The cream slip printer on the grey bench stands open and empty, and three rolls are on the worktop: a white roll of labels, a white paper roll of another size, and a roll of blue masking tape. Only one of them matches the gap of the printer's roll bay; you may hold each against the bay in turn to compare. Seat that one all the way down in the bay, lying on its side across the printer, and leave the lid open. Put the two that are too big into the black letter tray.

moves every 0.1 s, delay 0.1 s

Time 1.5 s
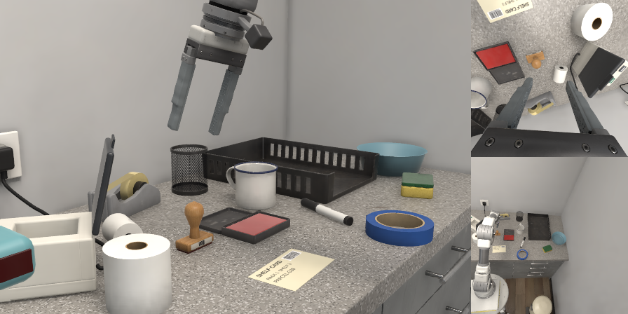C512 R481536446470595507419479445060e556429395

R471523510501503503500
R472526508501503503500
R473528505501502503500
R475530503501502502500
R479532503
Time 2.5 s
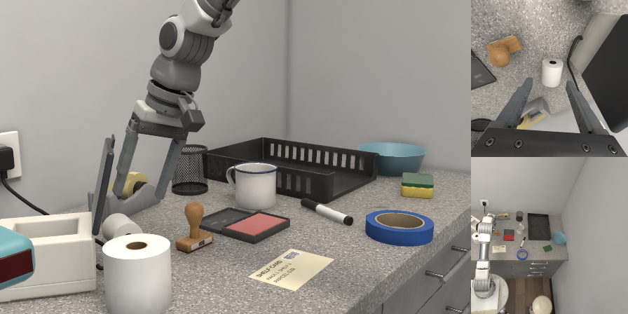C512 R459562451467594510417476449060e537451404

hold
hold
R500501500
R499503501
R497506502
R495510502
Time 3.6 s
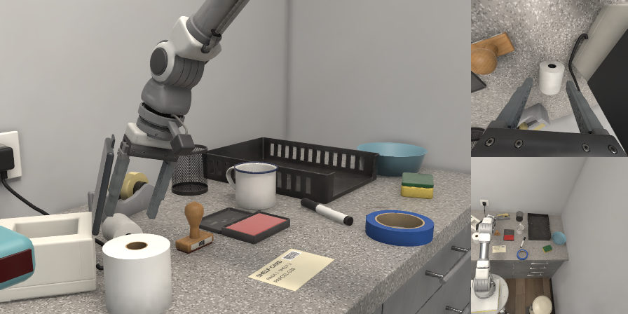C512 R455571452466594510418476449060e532459406

R494517502
R495514501
R496510501
R497506501
R498503500
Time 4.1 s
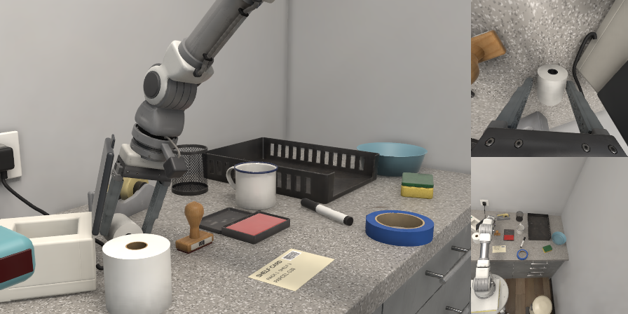C512 R453579453466594510417476449060e529466407

R499501500
hold
hold
R500500500500500500495
hold
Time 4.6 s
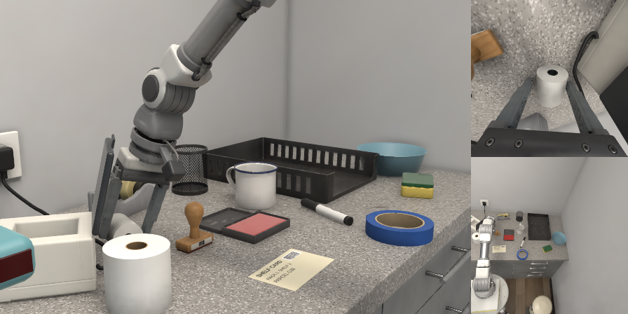C512 R452580453466594510418476449059e529467407

R500500500500500500495
hold
R500500500500500500495
hold
hold
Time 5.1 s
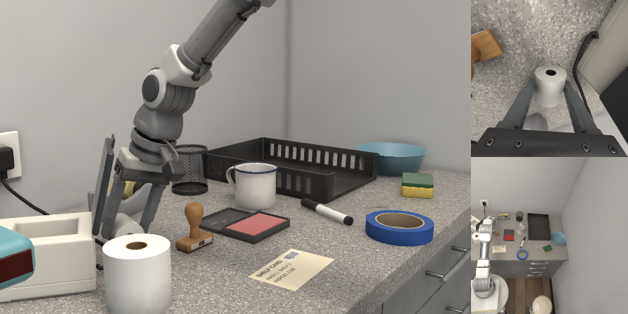C512 R452580453466594510418476449049e529467407

hold
R503495499500500500495
R506489498
R508481498
R510477497
R510471498
R509468499
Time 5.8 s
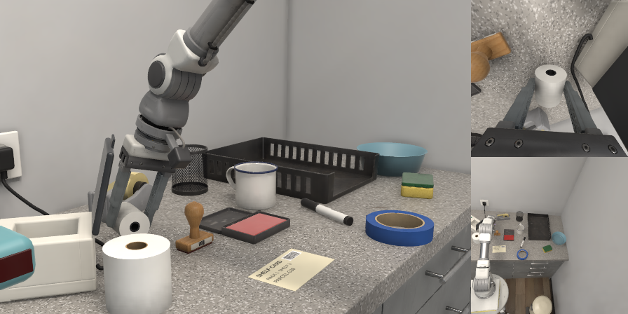C512 R455573452466594510418476449049e532461406

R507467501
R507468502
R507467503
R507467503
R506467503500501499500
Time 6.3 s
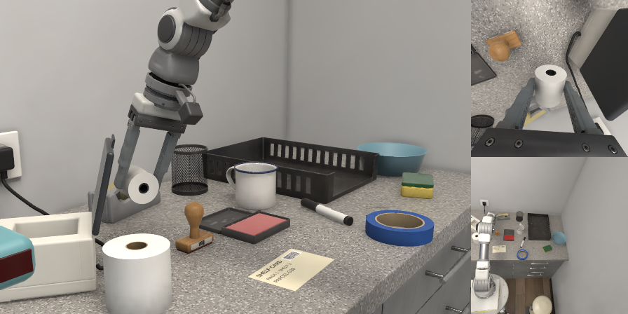C512 R459557452466594510417476449049e538450403

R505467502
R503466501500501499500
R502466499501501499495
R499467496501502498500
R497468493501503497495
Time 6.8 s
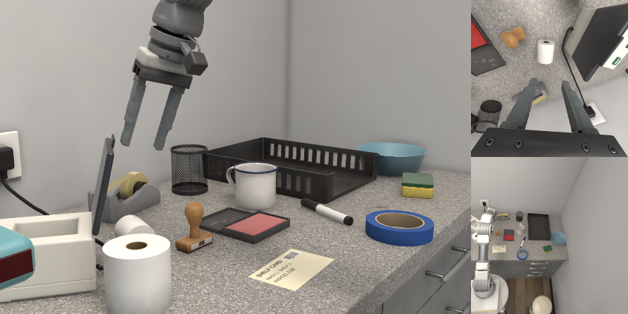C512 R461540453468594511416477450040e542442399

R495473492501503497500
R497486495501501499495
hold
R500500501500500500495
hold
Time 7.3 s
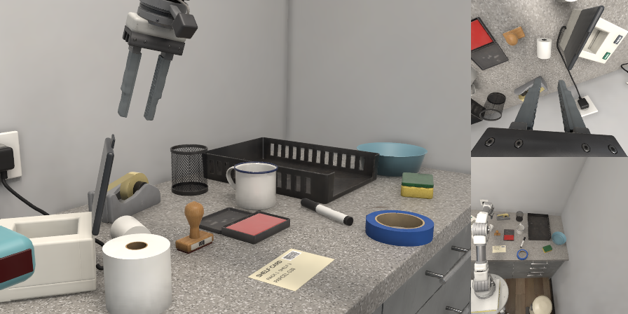C512 R460530450470595514414480452030e542438394

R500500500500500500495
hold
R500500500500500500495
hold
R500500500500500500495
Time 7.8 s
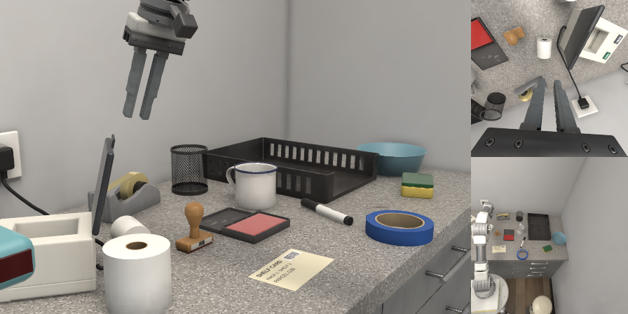C512 R460530450471595514414480452015e542438394

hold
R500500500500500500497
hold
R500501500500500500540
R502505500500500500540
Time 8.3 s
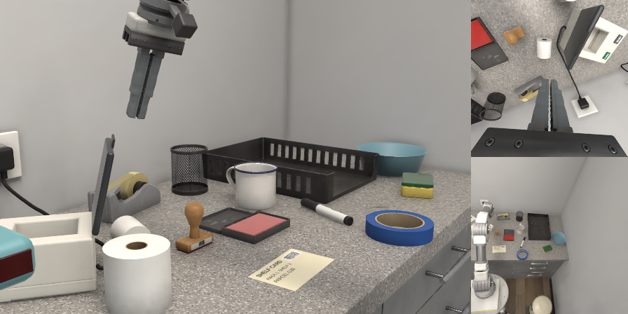C512 R460530450471595514414480452003e542438394

R505510500500499500540
R507516501500499501535
R509521501
R508526500499499501500
R507530498
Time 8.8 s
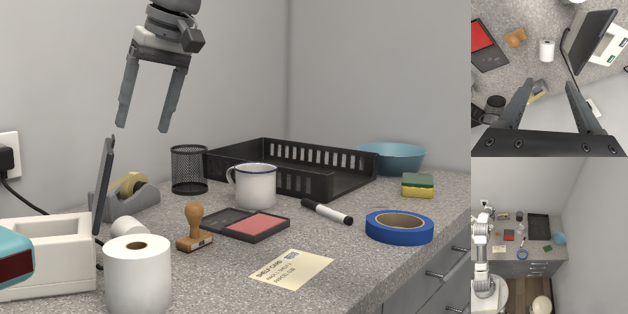C512 R462536451470594514415480452058e543439395

R505532498500499500500
R502532498500499500500
R499533499
R497533500
R494532499
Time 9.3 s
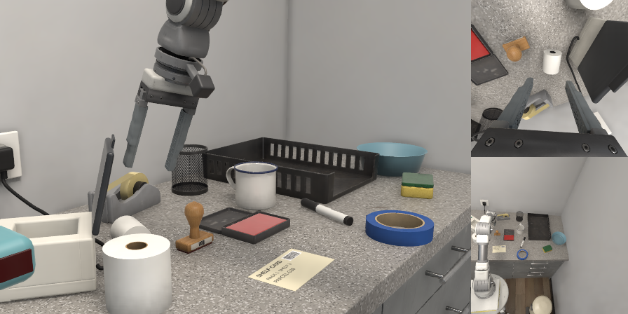C512 R464551450469594512416479450058e540444399

R492529497501500499500
R491525496
R491522496
R493517498
R495512499
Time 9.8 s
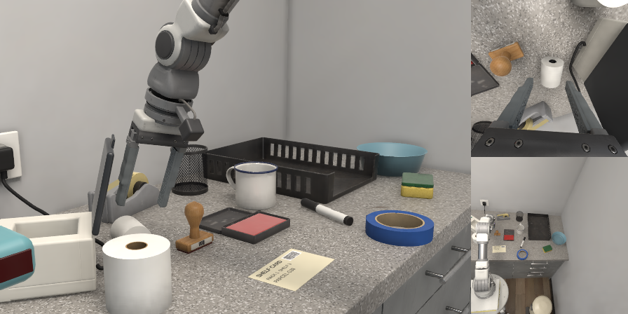C512 R461566449470595513416480450058e534452401

R497506499
hold
hold
hold
R499502500501500499500
R498505501
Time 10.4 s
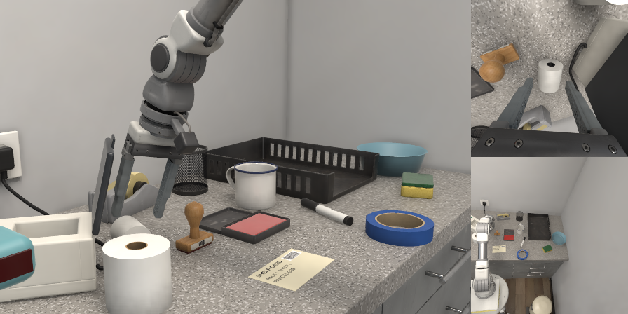C512 R459569448470595513416480450058e532455401

R496509501501500498500
R495511502501500498500
R495514501501500498500
R495514503501500498500
R496515504502500497500
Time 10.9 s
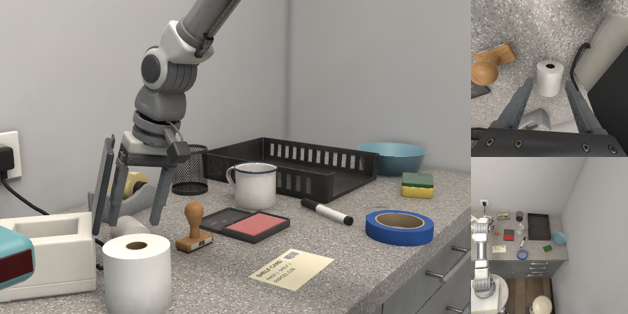C512 R457573449473595515415483450058e529459400

R495514504502500497500
R496514501
R498512502501500498500
R498509502
R498506501501500499500
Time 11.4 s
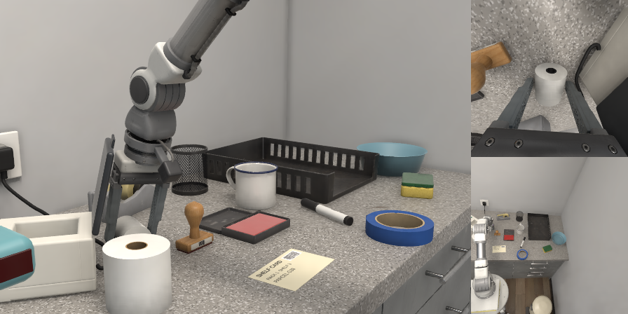C512 R455580450477596517415488449058e524466400

hold
hold
R500500500
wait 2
R500500500500500500492
hold
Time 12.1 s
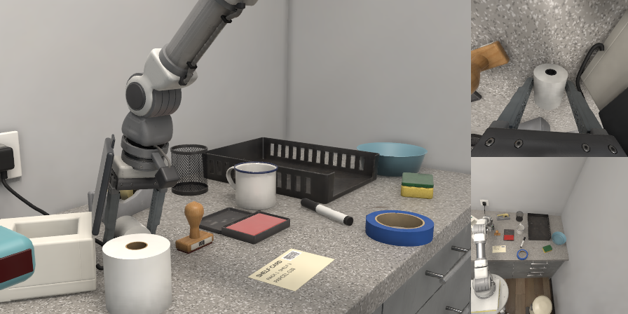C512 R455582451478596517414489449058e523468399

R500500500500500500492
R500500500500500500492
hold
R500500500500500500492
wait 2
R501497500
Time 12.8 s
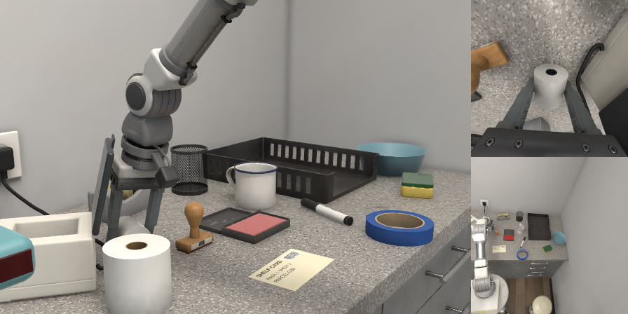C512 R455582451478596517414489449048e523468399

R502492501
R502485501499500501500
R503482502
R503485501499500501500
R501490501
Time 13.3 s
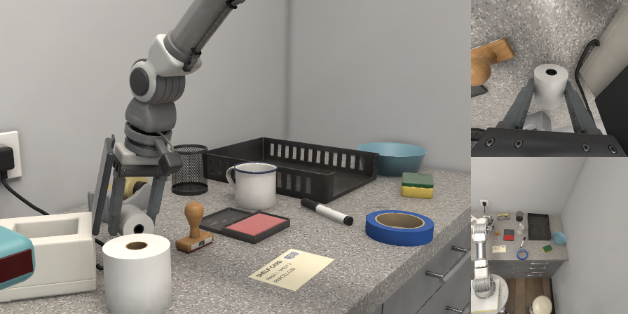C512 R456576451477596517415488449048e525464400

hold
R500498501
R500499500
hold
hold
R502494501
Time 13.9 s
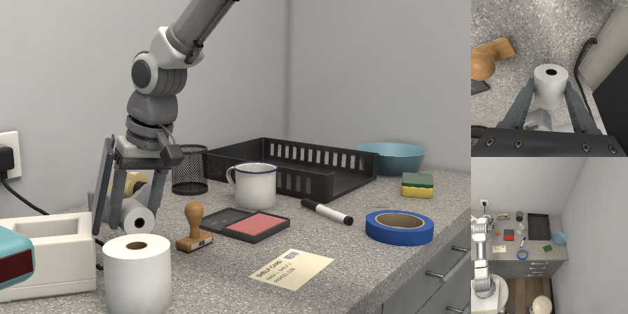C512 R456574451477596516415488449048e526462400

R504488502500500501500
R506481504
R507477505
R506472505499501501500
R507469504
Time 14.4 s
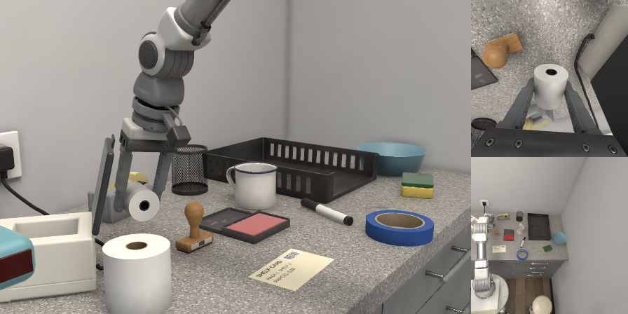C512 R458566453475596516415487449048e529457400

R506467504
R506467504500501500500
R505468503
R506469502500501499500
R504468501500502499500
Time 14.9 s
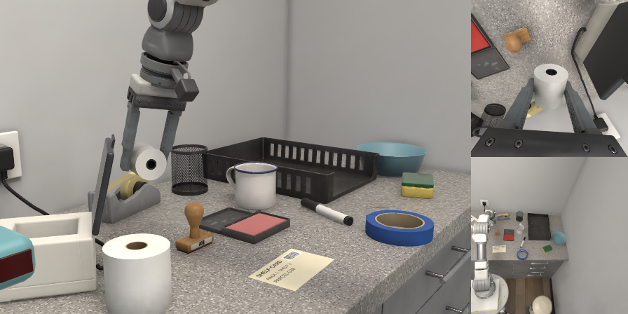C512 R461550455475595516414486451048e535448398

R502467500
R500466497500502500500
R498467495500502499500
R495468491500503499500
R492471488501503499500
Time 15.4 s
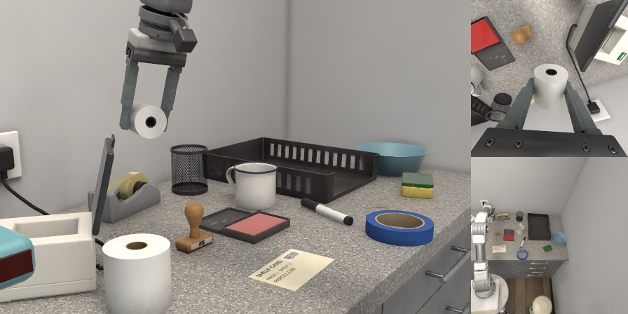C512 R462534454477596517412487454048e538441394

R489474484501504498500
R486480481501504497500
R483487478501504497500
R481494476501504498500
R480499475501505498500
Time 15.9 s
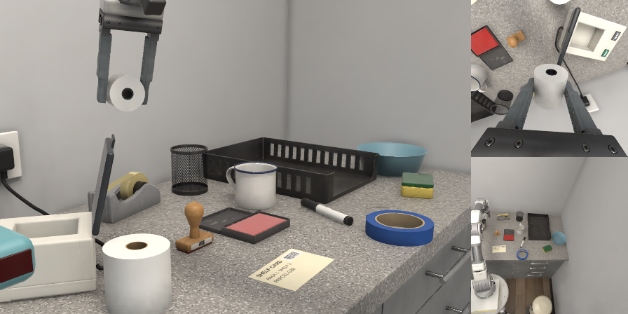C512 R455524445481596520409491460048e536439386

R479501475501504498500
R479500476501504498500
R478501476501504498500
R479506478501504498500
R480513481501504497500
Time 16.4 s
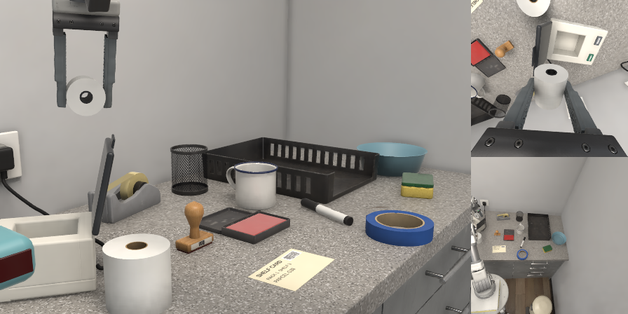C512 R445524432486596523406494467048e529444379

R481519485501503498500
R483524487501503498500
R485526490
R487528492500502499500
R489529495500502499500
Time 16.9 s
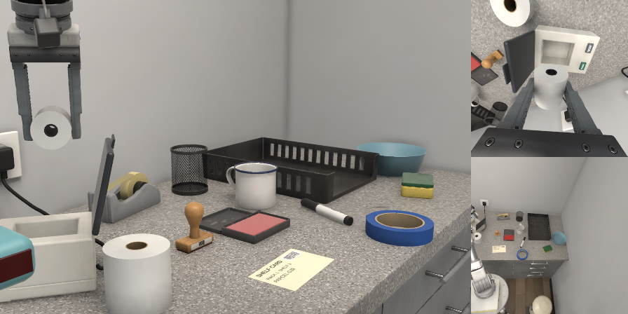C512 R436535425491596525404498471048e520455376

R492531497
R495532499
R497533500
R497530500500501500500
R498524500
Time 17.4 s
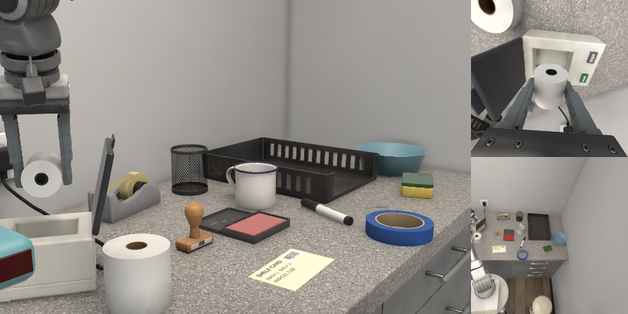C512 R433551424492597525404499473048e514465376

R499517500
R499511500
R499506500
hold
hold
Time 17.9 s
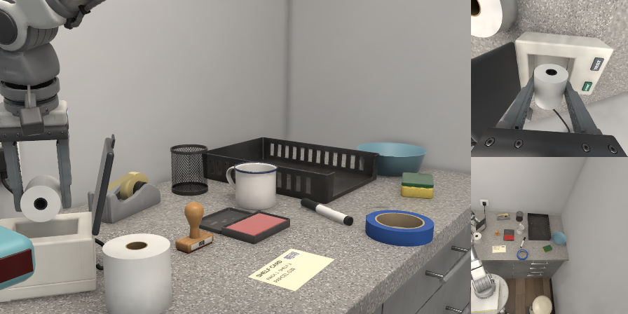C512 R432558424493597525403499474048e513470376

R500503500
R500506500
R500510500
R499513501
R499516501
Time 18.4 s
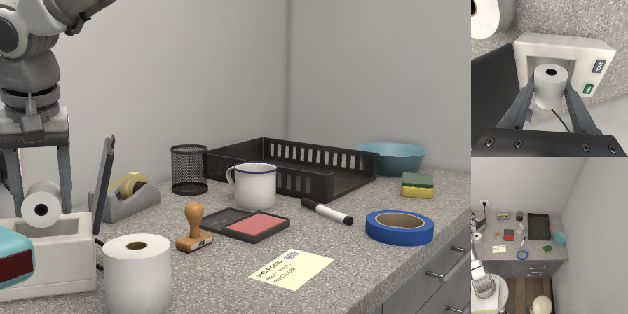C512 R432560424493597525403500474048e512471377

R499517501
R500517500
R501518500
R500517500
R500516500
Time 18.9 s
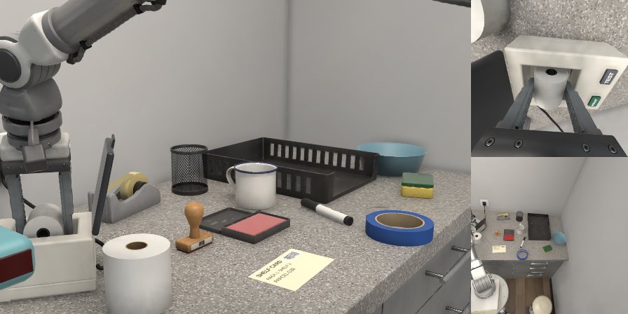C512 R432569425493597525403500474048e511476377

R500514499
R500512499
R500510499
R499507500
R500503500
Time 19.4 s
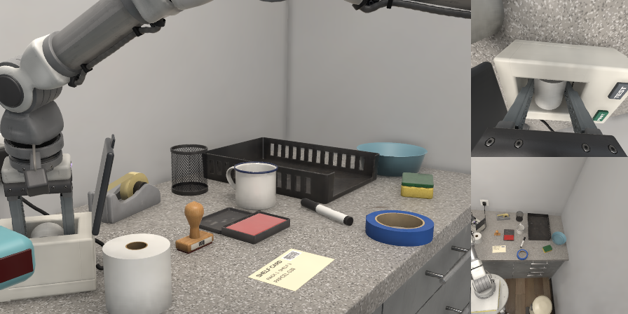C512 R432576424493597525403500474048e510481377

R500501500
hold
hold
R500500500500500500515
R500500500500500500506
hold
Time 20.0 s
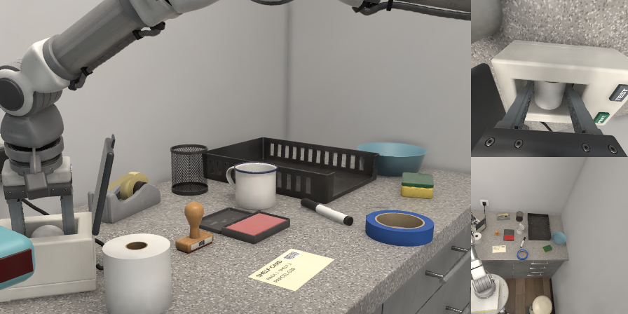C512 R432576424493597525403499474056e510481378

hold
hold
hold
hold
R500495500
R500489499
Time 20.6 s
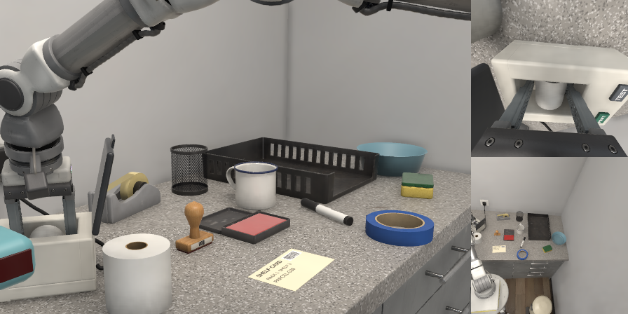C512 R432576424493597525403499474054e510481378

R500482499
R500479498
R501477497
R501475495500500499500
R502477494499500499500
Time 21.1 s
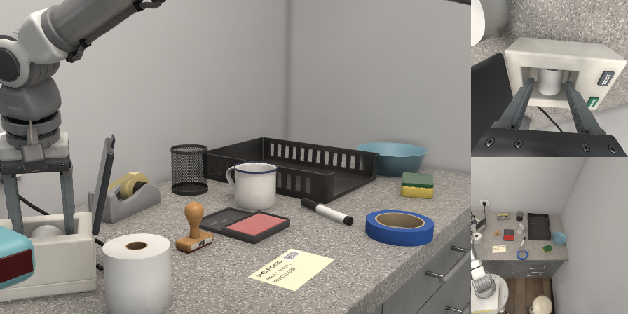C512 R432567423493597525404499474054e511476376

R502480494498500499500
R502486495497500499500
R501490496
hold
hold
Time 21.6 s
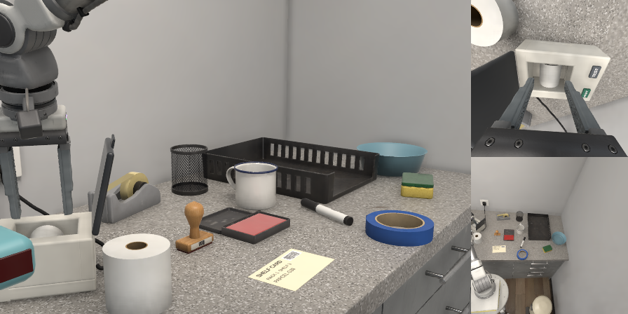C512 R433559421494597522404500474054e512470376

R500500500
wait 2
R502499494499500500492
R504497487497500499500
R507495479496501499491
R511495474495501499500
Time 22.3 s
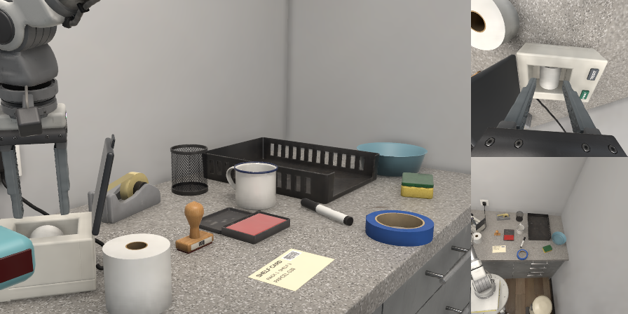C512 R434558418494598521404500474046e513468375

R517496471494502498500
R522496473493502498500
R527498478493503498500
R531499484494503498500
R534501490494503498500
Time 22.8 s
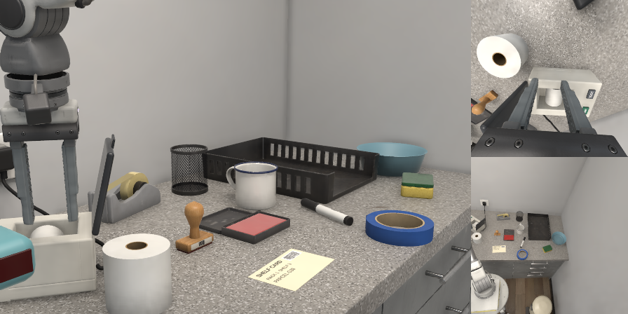C512 R443556406497599511403500477040e518457371

R536501495495503499500
R536500500495503499500
R536500502496502499500
R534502506497502499500
R532505508498501499500
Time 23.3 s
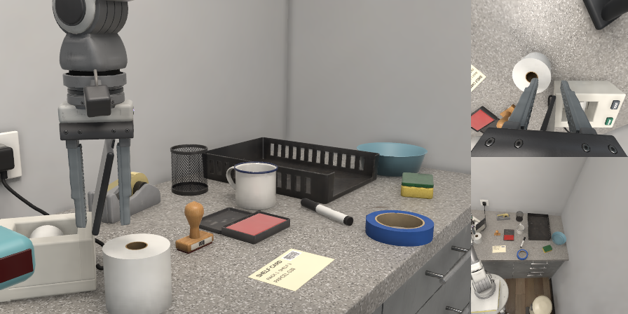C512 R460556404499600503402500481040e526445373

R527508510498501499500
R522509509
R515510506
R509508503
R504505501
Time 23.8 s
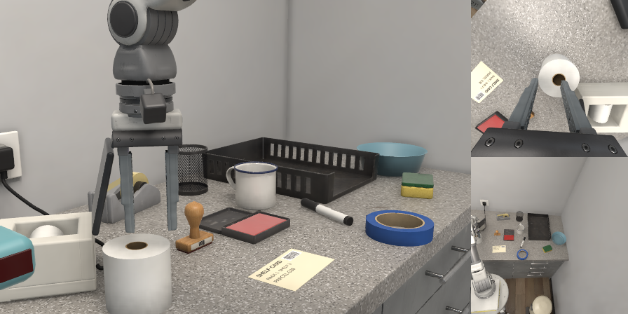C512 R473560408500600500401500483040e531441377

hold
hold
R500500500
hold
R500502500
R500505501
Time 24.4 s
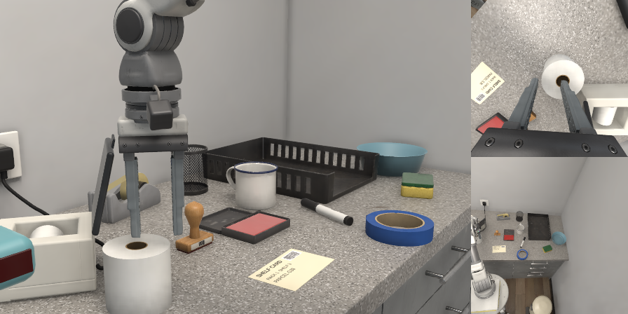C512 R474561408500600500401500483040e531441377

R501509501
R501512500
R501515499
R500517500
R500517500
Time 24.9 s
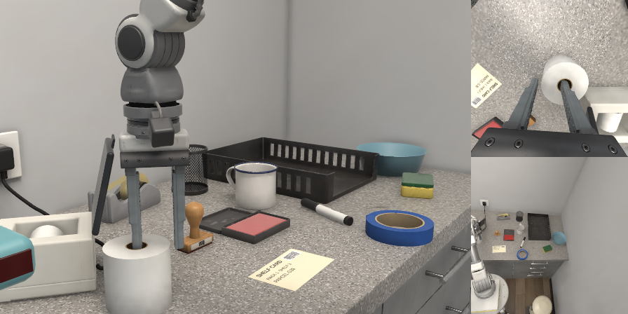C512 R474567408500600500401500483040e529444378

R500515501
R500511501
R500508500
R499505500
hold
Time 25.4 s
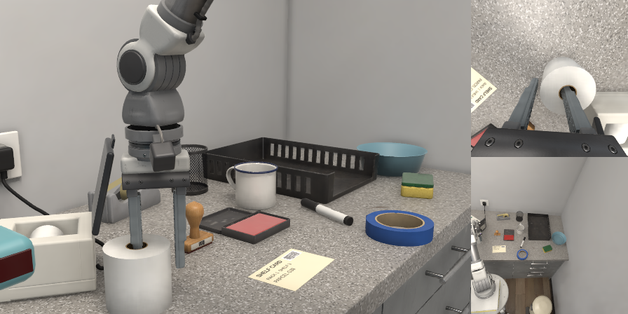C512 R474573409500600500401500483040e526447380

hold
hold
R500500500500500500460
hold
hold
hold
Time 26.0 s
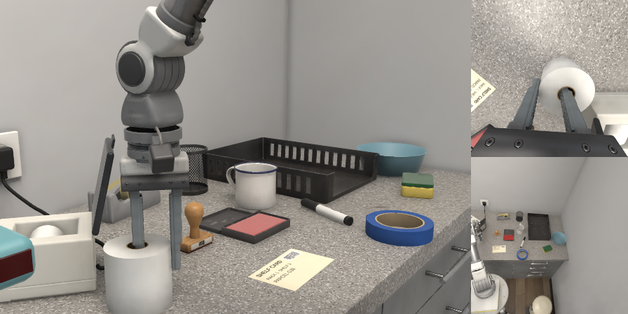C512 R474573408500600500401500483032e526448380

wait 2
R503497500
R505493501
R507487501
R508484500
R507485500
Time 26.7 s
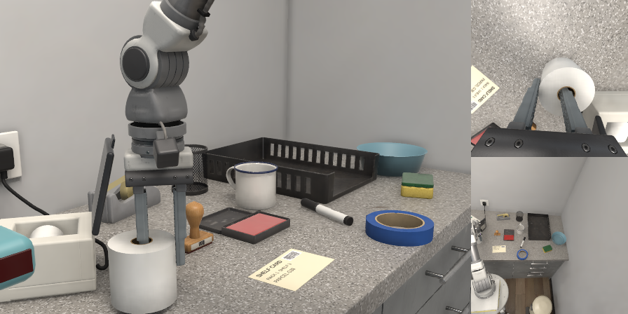C512 R476571409500600500401500483032e527446379

R505490500
R502495500
hold
hold
R506497502500501501500
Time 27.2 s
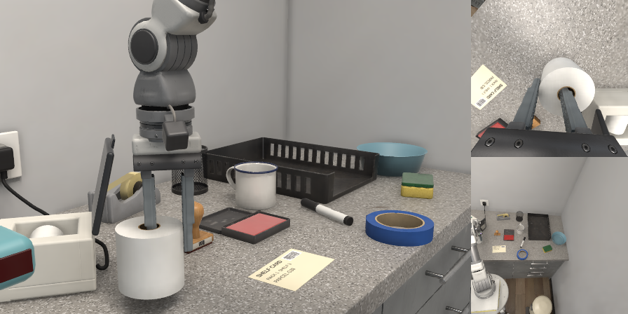C512 R478567409500600500401500483032e530442379

R513494506500502501500
R522491511500504500500
R527489514500506500500
R530488516500507500500
R532487519500507500500
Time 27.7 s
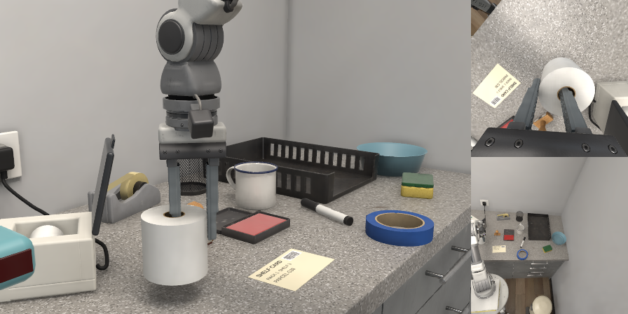C512 R487564413500600500401500489032e534438380

R532488523500508500500
R530489525500508500500
R527490527500508500500
R526491530500509500500
R526492532500509500500
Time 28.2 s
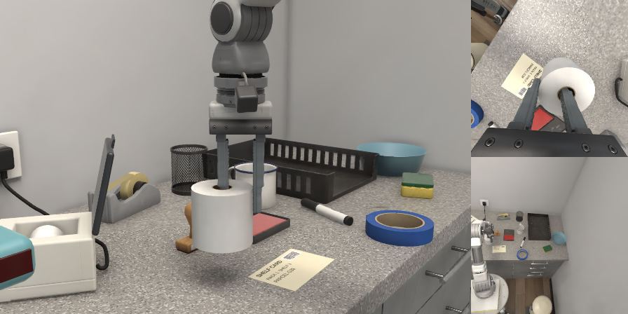C512 R501558425500600500400500503032e543432384

R526492532500509500500
R525492532500509500500
R525493532500509500500
R524494532500509500500
R523495531501509500500
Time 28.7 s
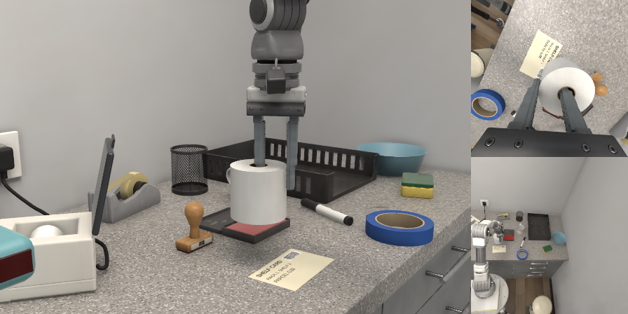C512 R514555442500600500402500518032e549432391

R524495532501510500500
R524495532500510500500
R524495532500509500500
R523496533500509501500
R523496533501509501500
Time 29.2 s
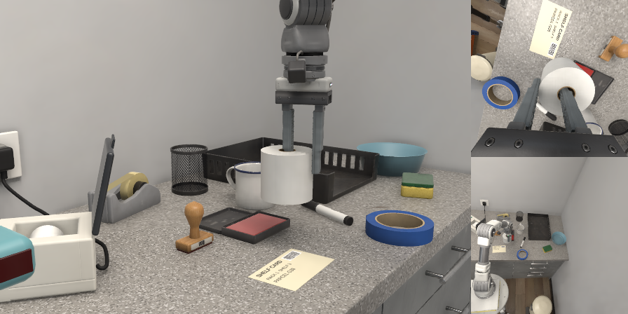C512 R526553458501600500406501534032e552433398

R523497534501510500500
R521497534501509500500
R520498535500509500500
R518498537500509501500
R517498539501509500500
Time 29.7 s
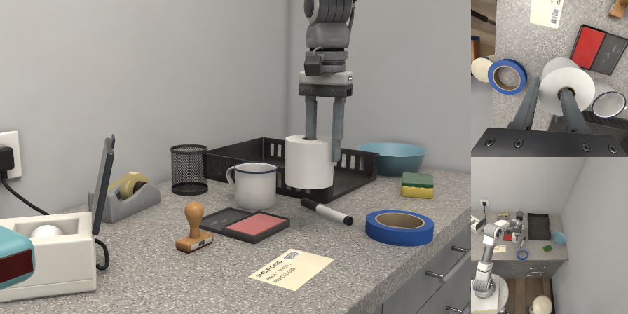C512 R536552475500600500413500549032e555438407

R515498539501509500500
R515498539501509500500
R514498538501508501500
R512498539501508501500
R510499539501508501500
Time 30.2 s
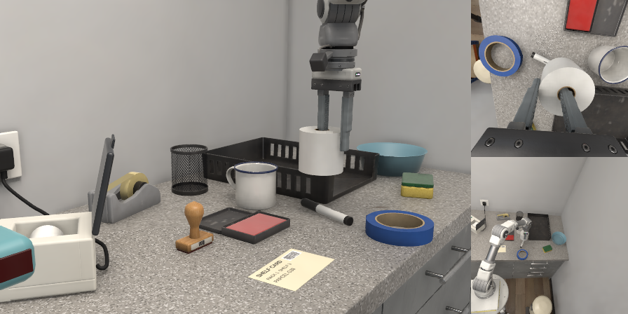C512 R544552495500600501421500561032e557447418

R509500540501508500500
R507501540501507500500
R504502540501507501500
R501504537501506501500
R499503532501505500500
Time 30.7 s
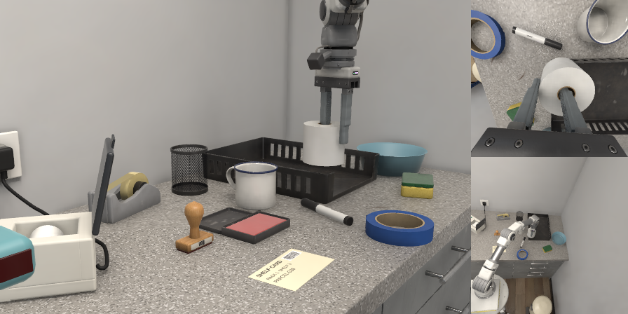C512 R547552515500600501430499571032e561464431

R498502523501503500500
R498500515501502501500
R499499508501501501500
hold
hold
